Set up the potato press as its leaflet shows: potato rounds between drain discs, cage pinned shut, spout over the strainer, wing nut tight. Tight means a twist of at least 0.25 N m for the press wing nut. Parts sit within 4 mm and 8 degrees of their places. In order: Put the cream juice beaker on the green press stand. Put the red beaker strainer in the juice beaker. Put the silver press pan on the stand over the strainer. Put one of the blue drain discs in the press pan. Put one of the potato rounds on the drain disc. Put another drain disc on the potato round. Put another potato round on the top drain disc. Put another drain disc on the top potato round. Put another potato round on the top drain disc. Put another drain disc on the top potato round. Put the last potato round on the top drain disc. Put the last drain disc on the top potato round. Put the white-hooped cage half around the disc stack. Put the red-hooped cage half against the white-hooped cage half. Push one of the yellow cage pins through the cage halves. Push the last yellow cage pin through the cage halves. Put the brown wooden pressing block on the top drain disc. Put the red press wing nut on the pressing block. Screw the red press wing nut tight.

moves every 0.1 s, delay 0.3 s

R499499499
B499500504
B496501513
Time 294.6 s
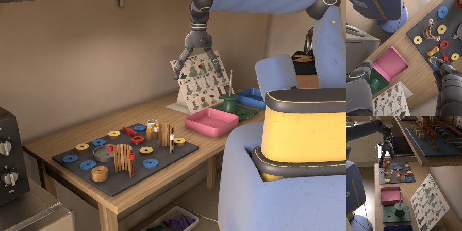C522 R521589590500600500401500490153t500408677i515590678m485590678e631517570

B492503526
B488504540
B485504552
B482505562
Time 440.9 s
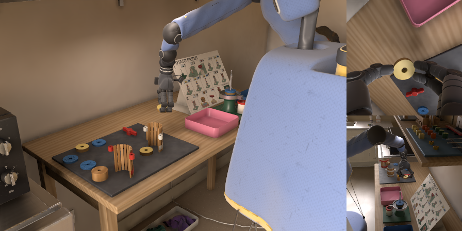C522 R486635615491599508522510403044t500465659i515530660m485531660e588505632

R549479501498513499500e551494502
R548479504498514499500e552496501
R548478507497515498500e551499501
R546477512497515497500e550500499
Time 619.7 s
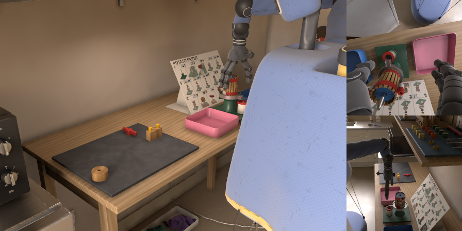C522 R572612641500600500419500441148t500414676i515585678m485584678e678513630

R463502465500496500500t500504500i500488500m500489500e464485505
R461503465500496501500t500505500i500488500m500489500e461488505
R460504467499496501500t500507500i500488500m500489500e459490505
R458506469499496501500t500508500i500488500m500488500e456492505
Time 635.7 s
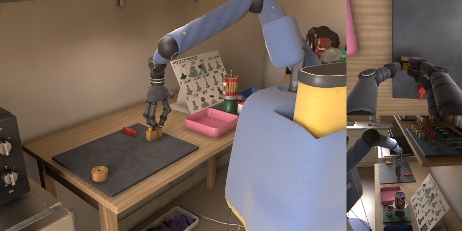C522 R479643587500600500433500426016t500480677i515519678m485518678e582515613

Rt500505500i500495500m500495500
Rt500501500i500495500m500495500
Rt500499500i500495500m500494500
Rt500503499i500499499m500498499
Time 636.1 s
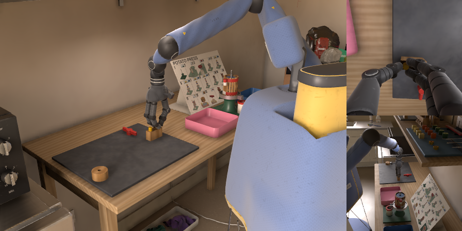C522 R479643587500600500433500426005t500485677i515513678m485513678e582515613

Rt500507497i500497498m500497498
Rt500508497m500497498
hold
hold
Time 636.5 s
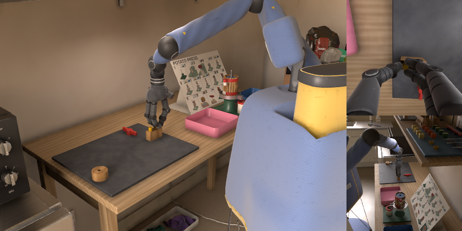C522 R479643587500600500433500426003t500485677i515510678m485510679e582515613

R500498498
R500496498
R501494499
R502492499
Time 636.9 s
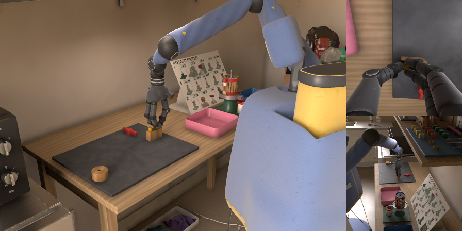C522 R479643587500600500433500426002t500487677i515510678m485511678e582515613

hold
R501497499
R500499499
hold
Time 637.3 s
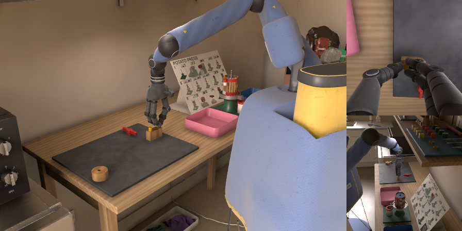C522 R479641587500600500433500426001t500487676i515510678m485511678e583514612

Rt500504499m500497499
hold
hold
R500496499
R499493499
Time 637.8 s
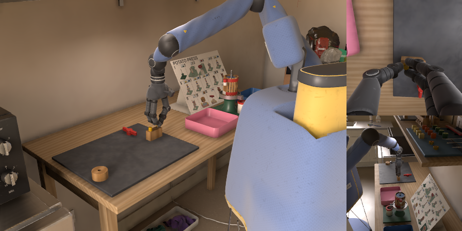C522 R479641587500600500433500426002t500487677i515510678m485511678e583514612

R499491500
R499491500
R500492499
R500493499i500498499
Rt500505498
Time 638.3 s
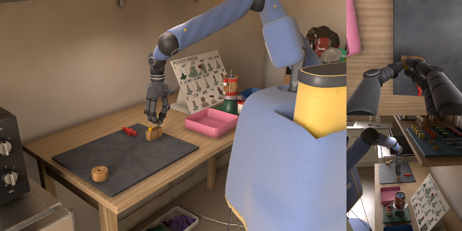C522 R479639587500600500433500426002t500487677i515510678m485511678e584513612

hold
hold
Ri500497499
Rm500496498
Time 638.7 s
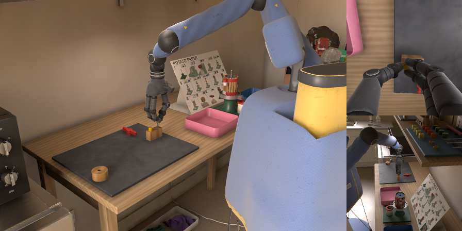C522 R479636588500600500433500426002t500487677i515510678m485511678e585512611

R500496499
R500492499
R500489499
R501488499t500505498e504494496
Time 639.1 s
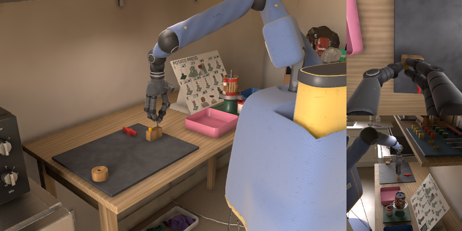C522 R479636588500600500433500426001t500487677i515511678m485511678e584512611

R500487499e504494495
R500487499e504495495
R500488499e503497497
R500490499e502497498
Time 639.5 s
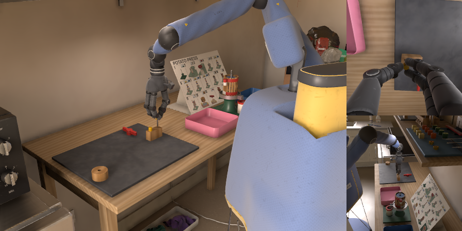C522 R479632588500600500433500426001t500487677i515511678m485511678e586510610

R500494499e501499499
hold
hold
hold
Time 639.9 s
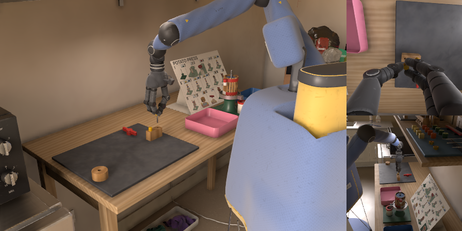C522 R479628588500600500433500426001t500487677i515511678m485511678e587508608

hold
R508498503
R517496507
R527492511
R535489513e534490512
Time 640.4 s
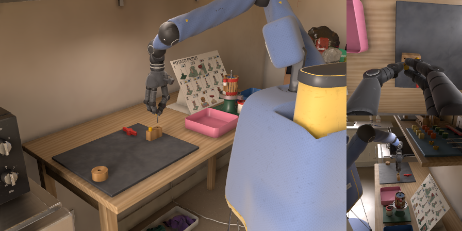C522 R479628588500600500433500426001t500487677i515511678m485511678e587508608

R543486516e543488512
R547486517e547489512
R547486520e548492512
R545485523e547492509
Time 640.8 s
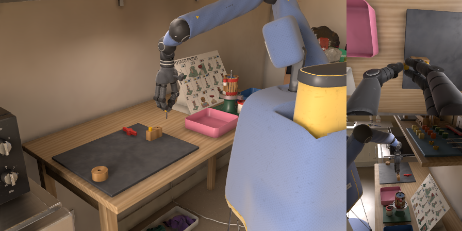C522 R491625593500600500433500426001t500487677i515511678m485511678e598506612

R542484524e545492506
R541482526e544493503
R538479527e542493499
R537477528e541493496
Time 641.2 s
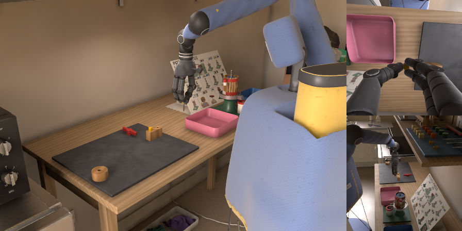C522 R511619602499600500433499426001t500487677i515511678m485511678e618501617

R537476528e540493494
R538477529e539493493
R537477530e537494492
R537478532e534496491
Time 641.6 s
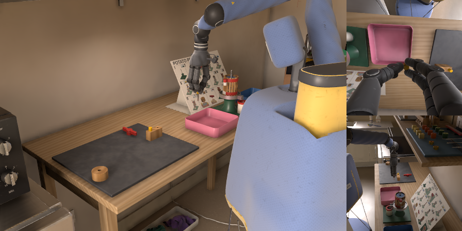C522 R527610614499600500433499426001t500487677i515511678m485511678e637499617

R535480534499500499500e532503501
R532483535e528509511
R529487536499500500500e524508509
R525491533
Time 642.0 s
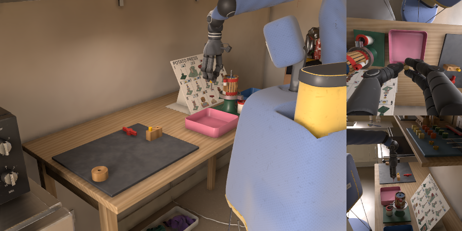C522 R543602628499600499433499426001t500487677i515510678m485511678e655497615

R519492525500500499500
R513493518500500499500
R506496509
hold
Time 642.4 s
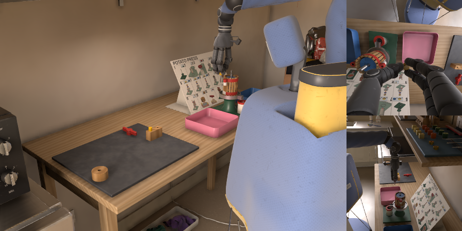C522 R555597642498600497433497426001t500487677i515510678m485511678e666500618

hold
R499499498
R500499499
R500499503
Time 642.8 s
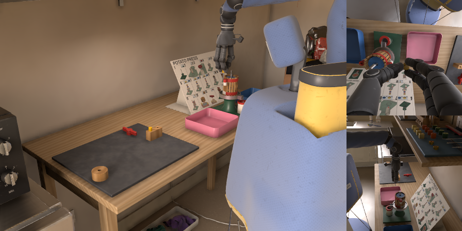C522 R557596646499600497433497426001t500487677i515510678m485511678e668500617

R500499507
R502499513
R503500517
R504500518e500501502
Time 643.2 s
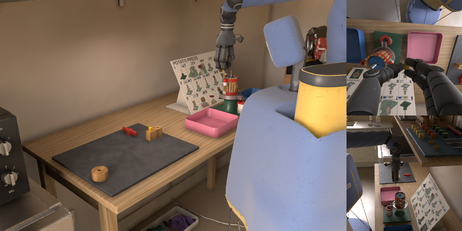C522 R557596647499600497433497426001t500487677i515510678m485511678e668500617

R504499517e500501501
R504498514e500501501
R503499510e501502502
R502499505e501501502
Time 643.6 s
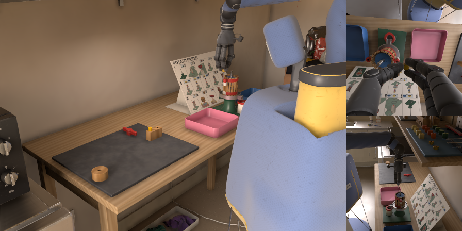C522 R559596655499600496433497426001t500487677i515510678m485511678e667500618

Re501501502
hold
hold
hold
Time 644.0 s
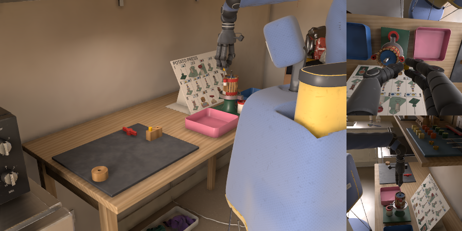C522 R560596659499600497433497426001t500487677i515510678m485511678e667500619

R501499500
R503499502
R504500503
R504501503
hold
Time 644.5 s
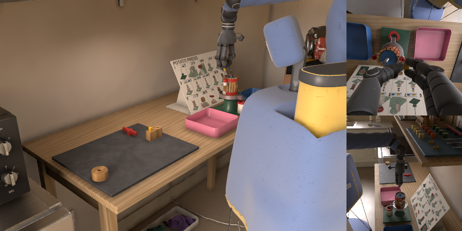C522 R561596659499600497433497426001t500487677i515510678m485511678e667500619

hold
hold
hold
R500499498499500500500
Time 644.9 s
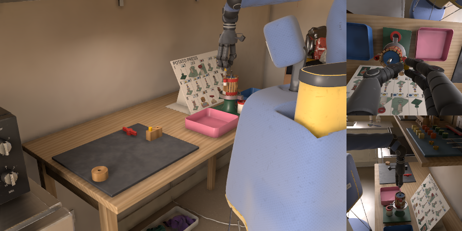C522 R562597660499600497433497426001t500487677i515510678m485511678e668501619

hold
hold
hold
R499500499
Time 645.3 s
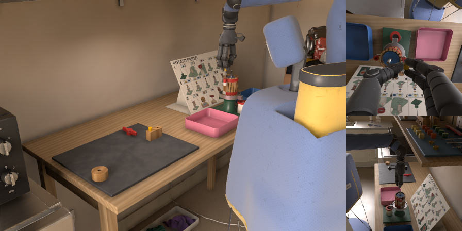C522 R562597660499600496433496426001t500487677i515510678m485511678e668501619

R499502499
R499503499
R499503498500500499500
R499504498
R499504499
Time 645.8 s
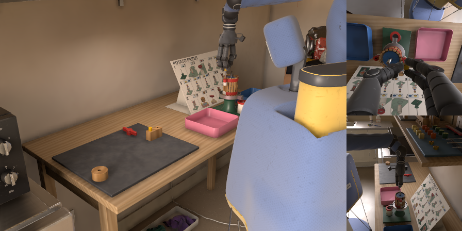C522 R562598660499600496433496426001t500487677i515510678m485511678e668501620

hold
R500500499
hold
hold
